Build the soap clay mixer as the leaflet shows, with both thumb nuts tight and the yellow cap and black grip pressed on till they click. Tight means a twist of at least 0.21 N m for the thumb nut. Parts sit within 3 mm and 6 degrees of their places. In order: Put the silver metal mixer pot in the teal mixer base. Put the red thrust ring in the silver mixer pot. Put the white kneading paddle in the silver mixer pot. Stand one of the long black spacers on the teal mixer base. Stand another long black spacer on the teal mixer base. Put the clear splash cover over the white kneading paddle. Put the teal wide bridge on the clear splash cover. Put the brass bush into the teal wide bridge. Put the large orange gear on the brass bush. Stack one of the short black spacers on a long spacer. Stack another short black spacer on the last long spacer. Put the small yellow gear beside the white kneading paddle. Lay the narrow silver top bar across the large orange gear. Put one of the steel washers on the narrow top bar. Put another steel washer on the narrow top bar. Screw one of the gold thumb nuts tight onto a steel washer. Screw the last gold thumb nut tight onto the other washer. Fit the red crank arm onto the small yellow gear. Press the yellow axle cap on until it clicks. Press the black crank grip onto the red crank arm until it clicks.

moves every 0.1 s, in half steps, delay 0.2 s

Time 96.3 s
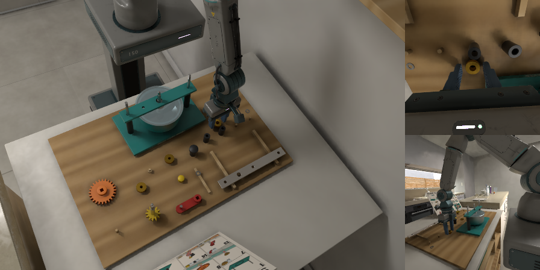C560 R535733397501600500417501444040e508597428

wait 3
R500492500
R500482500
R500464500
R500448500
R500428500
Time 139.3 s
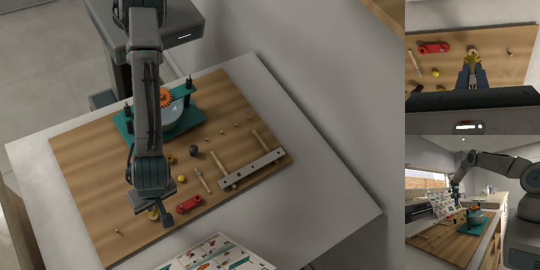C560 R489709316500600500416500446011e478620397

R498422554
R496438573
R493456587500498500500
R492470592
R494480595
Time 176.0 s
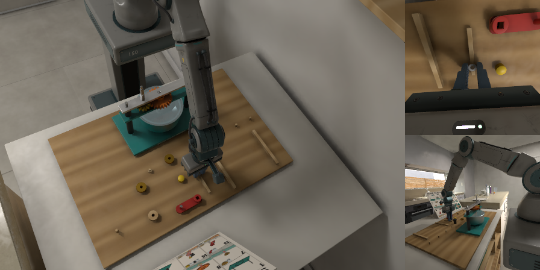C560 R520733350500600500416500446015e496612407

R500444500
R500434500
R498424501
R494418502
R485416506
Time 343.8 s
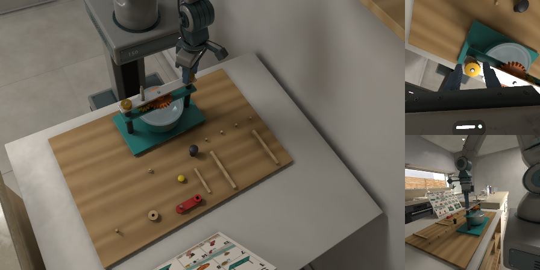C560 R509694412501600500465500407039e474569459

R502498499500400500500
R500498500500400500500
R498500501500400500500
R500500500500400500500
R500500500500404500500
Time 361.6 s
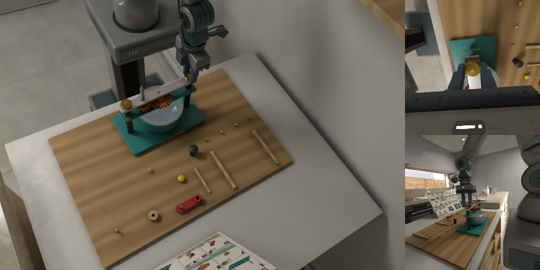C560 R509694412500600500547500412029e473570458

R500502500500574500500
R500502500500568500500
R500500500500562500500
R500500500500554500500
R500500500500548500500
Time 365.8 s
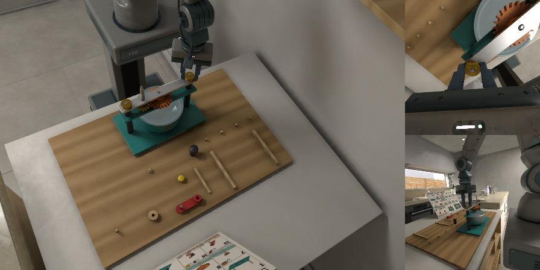C560 R508694412500600499400500504029e477570460

R500500500500506500500
R500500500500506500500
R500500500500506500500
R500500500500506500500
R500500500500510500500
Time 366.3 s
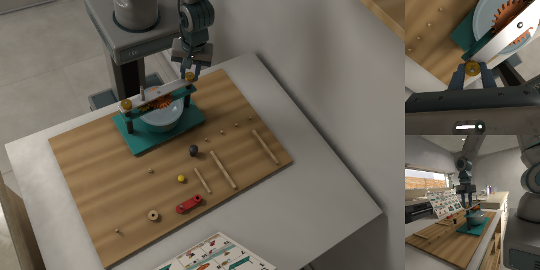C560 R508694412500600499400500509029e477570461

R500500500500514500500
R500500500500514500500
R500500500500514500500
R500500500500514500500
R500500500500514500500
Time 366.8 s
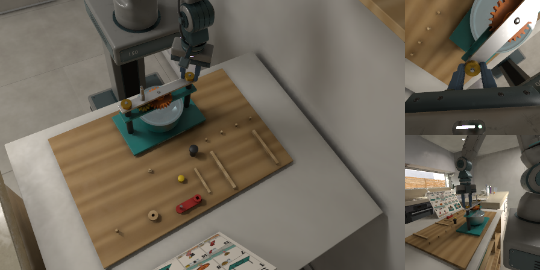C560 R508694412500600499401500517029e477570461

R500500500500516500500
R500500500500514500500
R500500500500510500500
R500500500500508500500
R500500500500508500500
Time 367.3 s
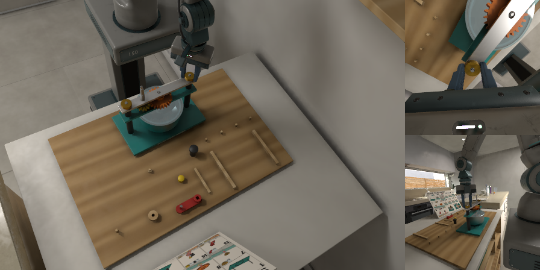C560 R508694412500600499404500529029e477570461

hold
R500500500499506498500
hold
R500500500500506500500
R500500500500506500500
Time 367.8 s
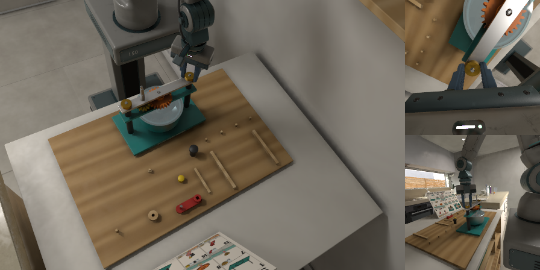C560 R508694412500600499406500534029e477569461

R500500500500506500500
R500500500500506500500
R500500500500506500500
R500500500500506500500
R500500500500510500500
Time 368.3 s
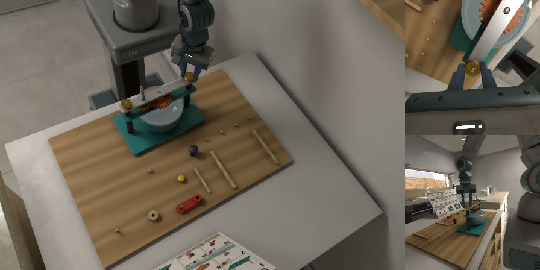C560 R508694412500600499407500538029e477569461

R500500500502514499500
R500500500502514499500
R500500500500512500500
R500500500500508500500
hold
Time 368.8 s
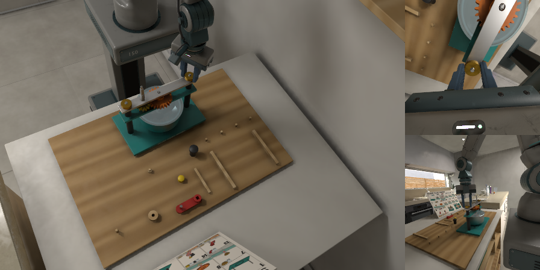C560 R508694413500600500411500546029e478570461

hold
R500500500500506500500
R501500497500512500500
R501500497500514500500
R500500500498514501500
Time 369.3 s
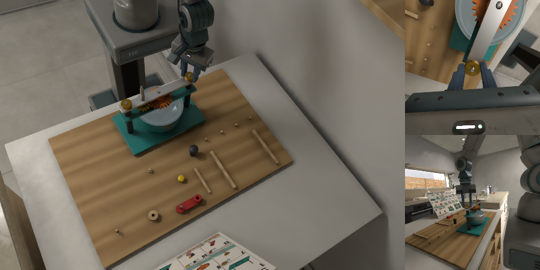C560 R508694413500600500413500550029e478570461

R500500500497514499500
R500500500499514498500
R500500500502516499500
R502500499500516500500
R502500499500514500500
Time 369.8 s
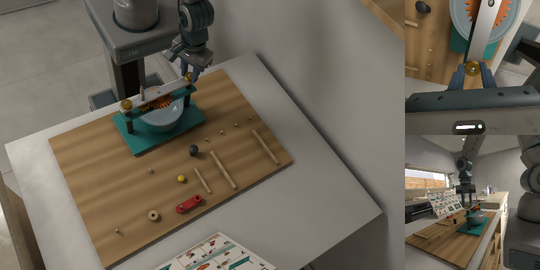C560 R508694413500600499420501560029e478570461

R502500499500514500500
R502500499500514500500
R500500500500514500500
R500500500499514498500
R500500500499514498500
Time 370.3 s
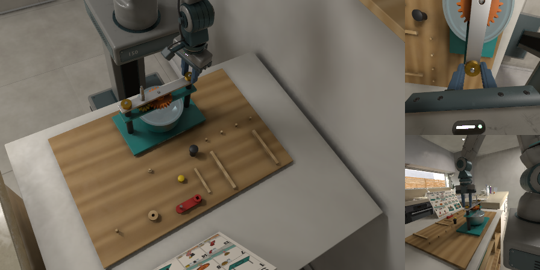C560 R508694413500600499428500570029e478570461

R500500500500514500500
R500500500500514500500
R500500500500516500500
R500500500500516500500
R500500500500514500500
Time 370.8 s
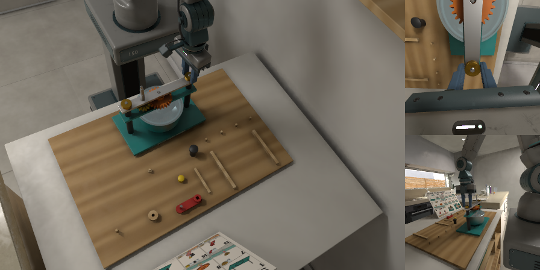C560 R508694413500600499437501578029e478570462

R500500500500514500500
hold
hold
R500500500500508500500
R500500500500516500500
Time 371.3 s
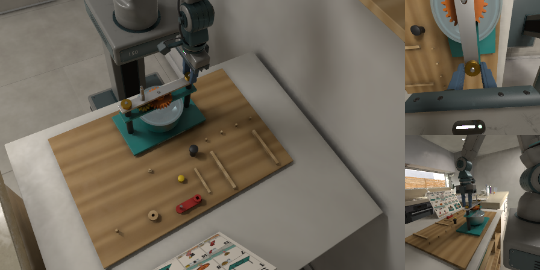C560 R508694413500600499446501584029e479570462

R500500500500518500500
R500500500500518500500
R500500500500518500500
R500500500500516500500
R500500500500510500500
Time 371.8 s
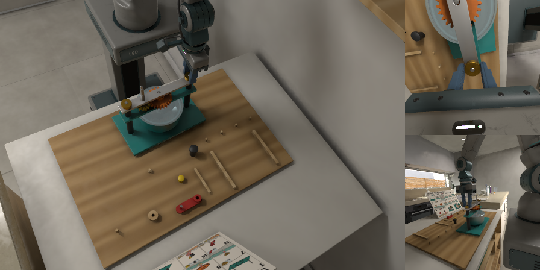C560 R509694413500600499456501590029e479570462

hold
hold
R500500500500504500500
R500500500500508500500
R500500500500510500500
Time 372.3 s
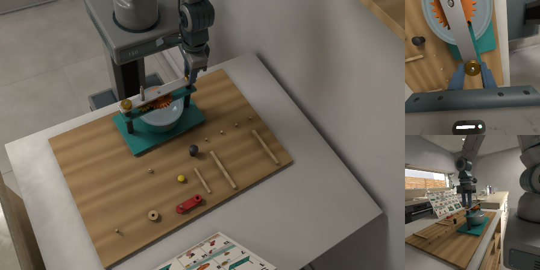C560 R509694413500600499462501593029e479570462

R500500500500508500500
R500500500500506500500
hold
hold
hold
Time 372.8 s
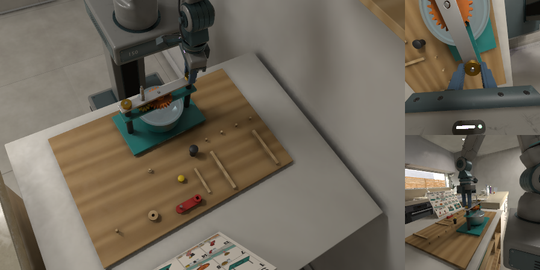C560 R509694413499600499468501595029e479570462

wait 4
R499500498499504498500
R499500498499508498500
R499500498500512500500
R500500500500512500500
R500500500500512500500
R500500500500512500500
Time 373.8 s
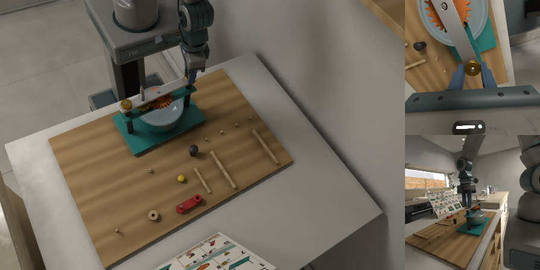C560 R509694413500600499473501596029e479570462

R500500500500512500500
R500500500500512500500
R500500500500508500500
R500500500500506500500
hold
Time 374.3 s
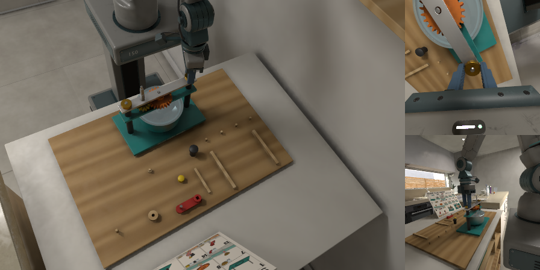C560 R509694413500600499483501599029e480570462

R500500500500506500500
hold
R500500500500504500500
R500500500500504500500
R500500500500506500500
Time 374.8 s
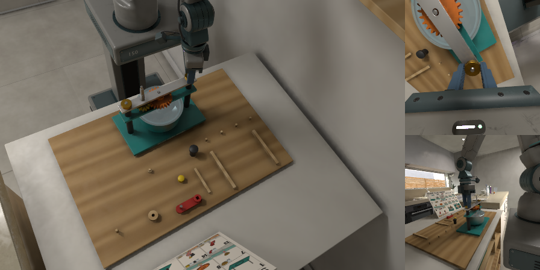C560 R509694413500600499487501599029e480570462

R499500498500506500500
hold
R499500498500504500500
R500500500500506500500
R500500500500508500500
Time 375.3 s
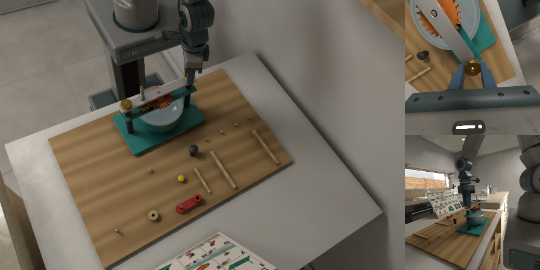C560 R509694413500600499490501599029e480570462

R500500500500510500500
R500500500500512500500
R500500500500512500500
hold
hold
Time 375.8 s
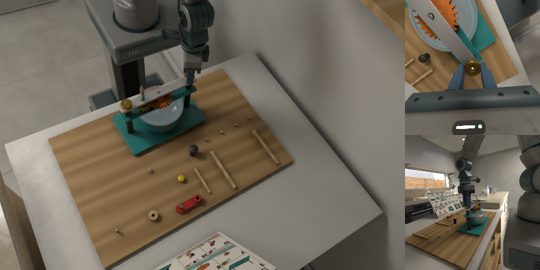C560 R509694413500600500497500600029e480570462

hold
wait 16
R500500500500508500500
R500500500500518500500
R500500500500526500500
R500500500500530500500
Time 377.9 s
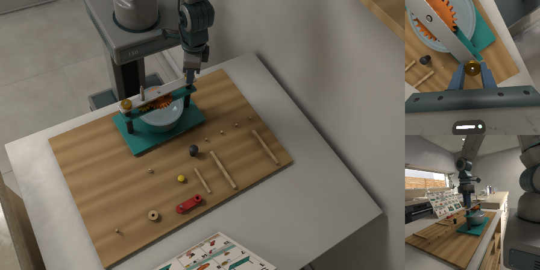C560 R509694413500600500501500600029e480570462

R500500500500530500500
R500500500500530500500
R500500500500526500500
R500500500500518500500
R498500501500512500500
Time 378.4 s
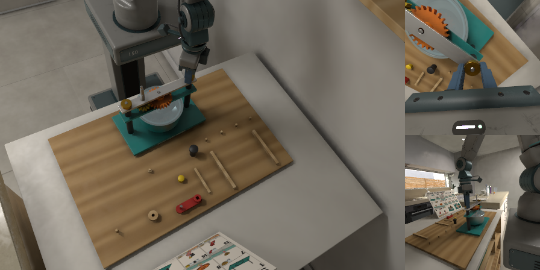C560 R509694413500600500526500596029e481570463

R498500501500510500500
R500500500500512500500
R500500500500512500500
R500500500500510500500
R500500500500510500500
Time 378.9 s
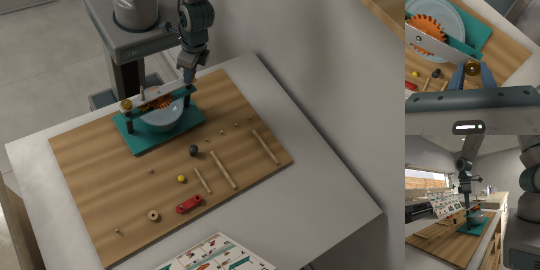C560 R509694413500600500538500593029e481570463

R500500500500512500500
R500500500500516500500
R500500500500522500500
R500500500500526500500
R500500500500528500500
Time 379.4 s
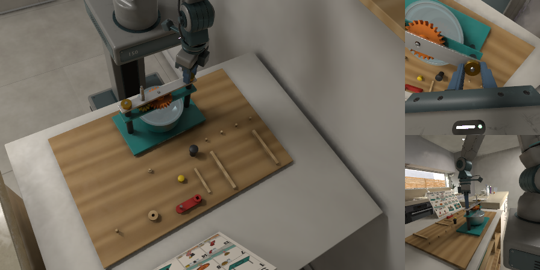C560 R509694413499600500547501588029e481570463

R500500500500530500500
R498500501500530500500
R498500501500524500500
hold
hold
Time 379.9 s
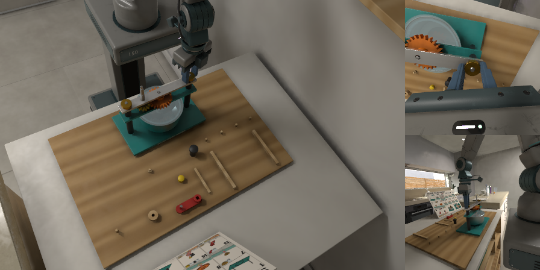C560 R509694413499600500568501573029e482570463

R500500500500502500516
hold
hold
hold
hold
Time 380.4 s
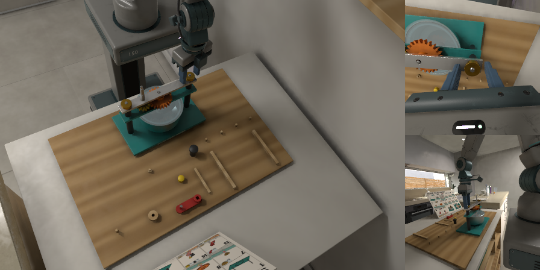C560 R509694413499600500572500570045e482570464

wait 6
R500500500500478500495
R500500500500456500500
R500500500500432500500
R500500500500412500500
R500500500500404500500
R500500500500402500500
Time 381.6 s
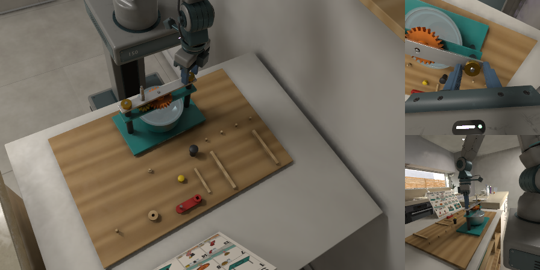C560 R509695413499600500548501588040e481570463

R502500499500402500500
R502500499500402500500
R500500500500402500500
R500500500500402500500
R500500500500402500500
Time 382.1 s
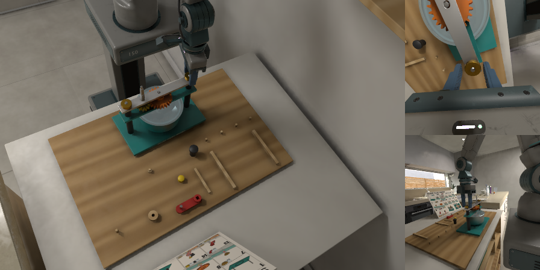C560 R509695413500600499460501592040e479570462

R499500498500406500500
R499502498500424500500
R500502500500444500500
R501500502501470502500
hold
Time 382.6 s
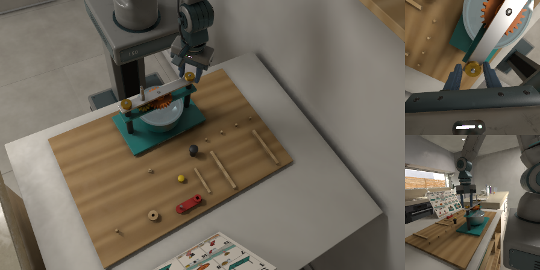C560 R508695412501600499405501530040e478570460

R500500500
R500500500499500498460
hold
R500500500500500500500
hold
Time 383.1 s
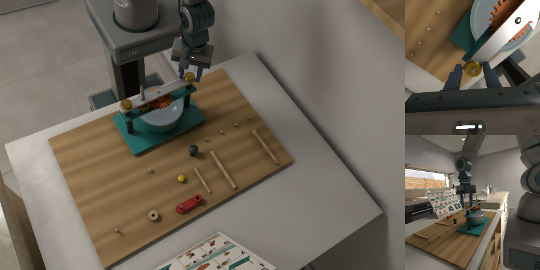C560 R509695412500600499401501517032e477570460

hold
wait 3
R502500499500506500500
R502500499500512500500
R503500501500514500500
R503500501500514500500
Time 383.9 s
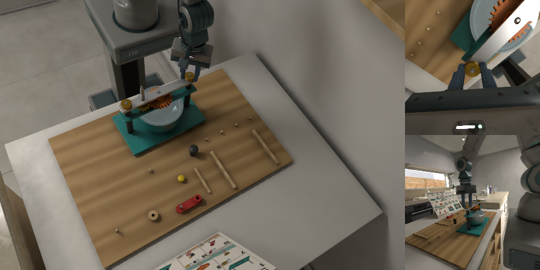C560 R508695412500600499402500518029e477570460

R503500501500512500500
R502500499500510500500
hold
R502500499499506498500
R502500499499508498500
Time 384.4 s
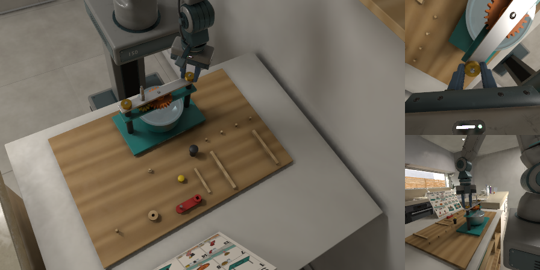C560 R508695412500600499404500527029e478570460

hold
R503500501500506500500
R503500501500506500500
R503500501500506500500
R502500499500508500500
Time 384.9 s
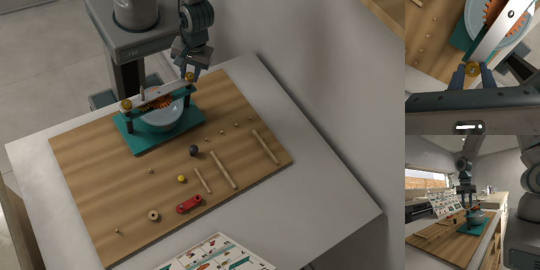C560 R508695412500600499405500531029e478570460

hold
R502500499501506497500
R503500501499506498500
R503500501500508500500
hold
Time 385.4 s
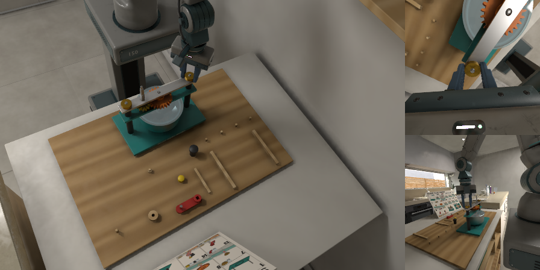C560 R508695412500600499406500535029e478570460

R503500501500506500500
R503500501499506498500
R502500499499508498500
R502500499500510500500
R503500501500514500500
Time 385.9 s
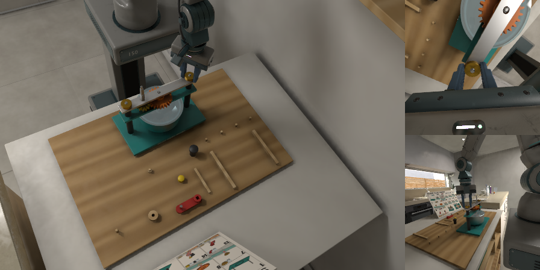C560 R508695412500600499408500539029e478570461

R503500501502514499500
R502500499501514497500
R502500499499516498500
R502500499500516500500
R502500499500514500500
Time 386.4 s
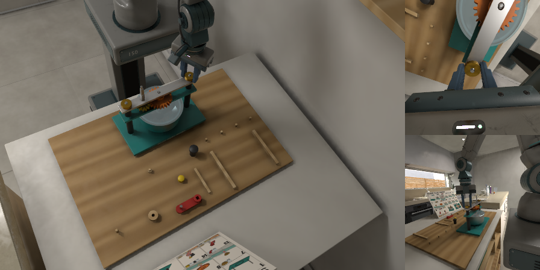C560 R508695413500600500412500548029e478570461

R502500499500514500500
R502500499499516498500
R502500499499514498500
R502500499500510500500
hold
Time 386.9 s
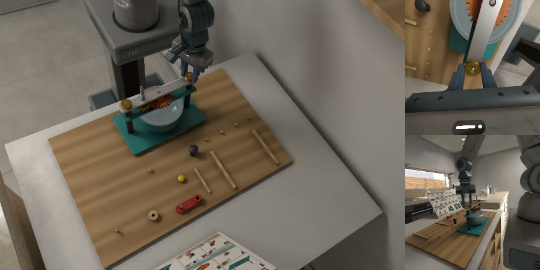C560 R508695413500600499419500559029e478570461

hold
hold
hold
hold
hold
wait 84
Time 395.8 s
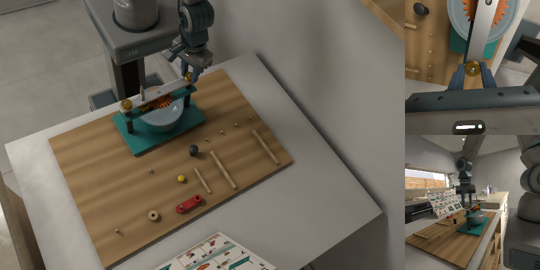C560 R508695413500600499422500562029e478570461

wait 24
R502500499500508500500
R502500499500516500500
R502500499500520500500
R501500497499520498500
R501500497499514498500
R502500499500510500500
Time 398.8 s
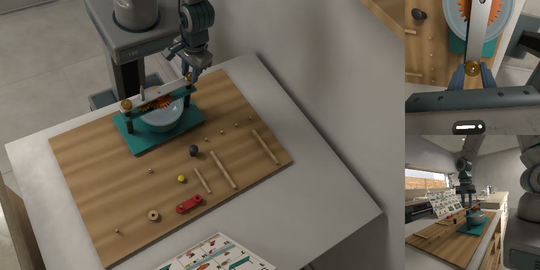C560 R509695413500600499428500570029e479570461

R502500499500508500500
R502500499500508500500
R502500499500508500500
R502500499499508498500
R500500500499514498500
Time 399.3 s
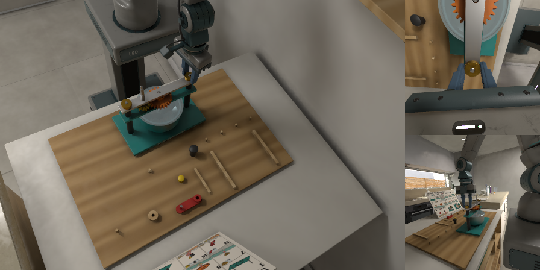C560 R509695413500600500434500575029e479570461

R500500500500518500500
R500500500500514500500
R500500500500498500500
hold
hold
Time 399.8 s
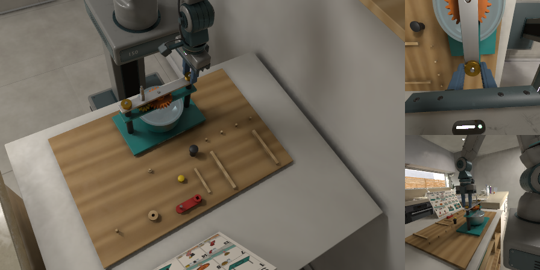C560 R509695413500600499441501581029e479570461

hold
hold
R500500500500544500500
R500500500500588500500
R500500500500606500500
R500500500500604500500
